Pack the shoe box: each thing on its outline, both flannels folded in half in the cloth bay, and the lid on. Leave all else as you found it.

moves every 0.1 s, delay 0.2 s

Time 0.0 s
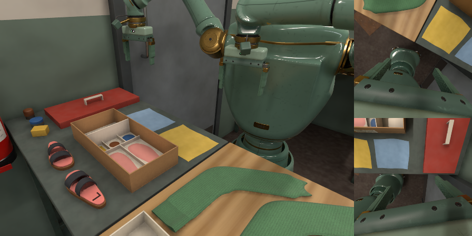C528 R463556465500600498413501550110e504484523 L548566409500600499414500551110e602507360

hold
R499500498 L502500499
R495500495500502500500e492503498 L506499496
R489501489500504500500e482509496 L512499491
R482502482500506500500e472514492 L518498486
R475504476500507500500e464517486 L524498482
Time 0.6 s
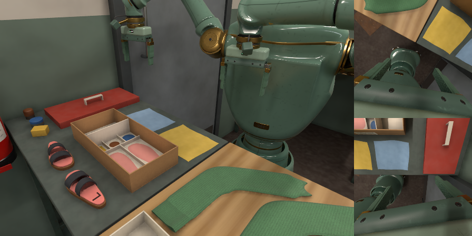C528 R460557462500600498415501553110e501486521 L552565407500600499414500551110e605507358

R471504472500509500500e464516479 L529498478
R469504470500510501500e469510471 L532499476
R469504469500510501500 L532499476
R469504469499510501500e477505466 L531498476
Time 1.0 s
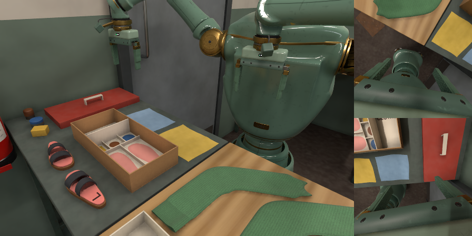C528 R449558452500600499422501562110e486492512 L562565399499600499414500551110e618507352

R468504470499510501500e477510467 L532498477
R469504471499510501500e478513468 L532498477
R471504472499510501500e480515469 L531498477
R474504474499509501500e483515471 L530498476
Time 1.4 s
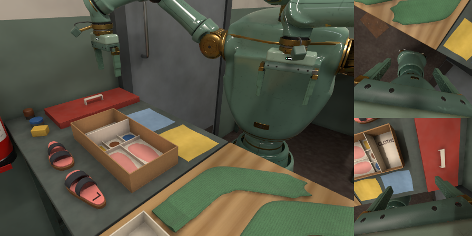C528 R435560437500600499433501574110e477495498 L577564388499600499414500551110e636508347

R478503479500507501500e486514474 L529498477
R484502485500505501500e491511482 L526498479
R490501490499503501500e494508489 L522498483
R495501495499502501500e496505495 L516499488
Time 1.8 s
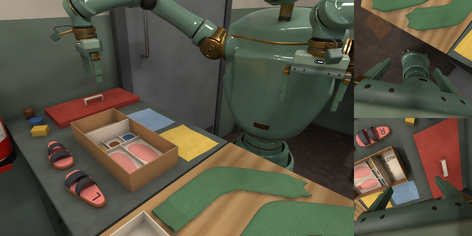C528 R426562429500600499441500580110e471501486 L588564378499600500414500551110e653511347

R498500498 L510499493
L505499497
hold
hold
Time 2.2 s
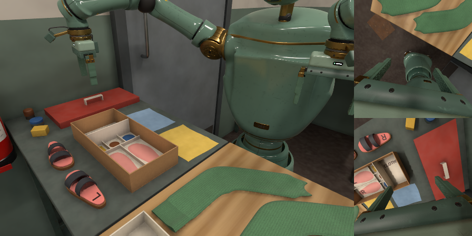C528 R425562428499600499442501581110e470502485 L592564375500600499414500551110e659512348

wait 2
L501499500
R501499501
R501498501
hold
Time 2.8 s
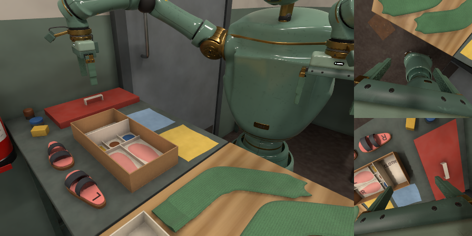C528 R425562428499600499441501581110e470502485 L592563375500600499414500551110e659511348

hold
hold
B501496502
B505485509
B511471517
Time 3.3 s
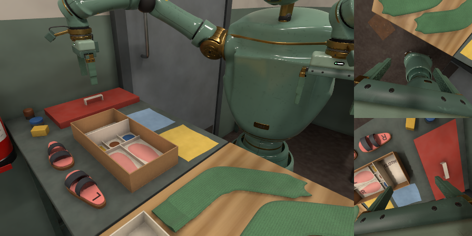C528 R426562428499600499441501581110e470502485 L592563375500600499414500551110e659511348

B516459525
B519451530
B521446533
L501499501 B522445534
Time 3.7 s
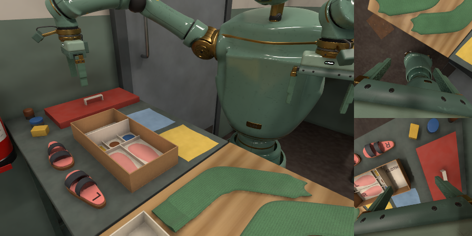C528 R412562419499600499436501577110e453502479 L582563378500600499411500545110e651512355

B520448531
R500500500 B517457526
B512468519
B506482510
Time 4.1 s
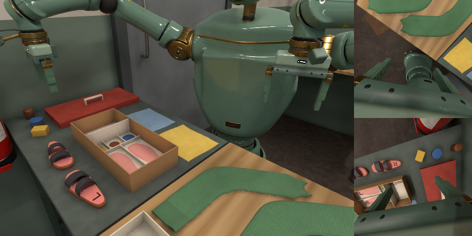C528 R395562406500600499430501571110e430502469 L568563379500600499407500536110e639511363

hold
hold
hold
hold
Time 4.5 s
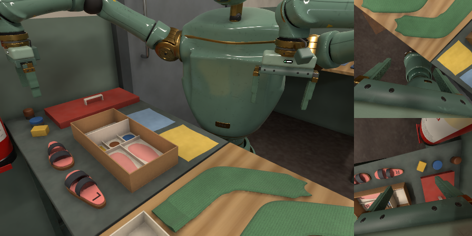C528 R392562403500600499428501570110e426502467 L565563380500600499406500535110e636511364

hold
hold
hold
hold
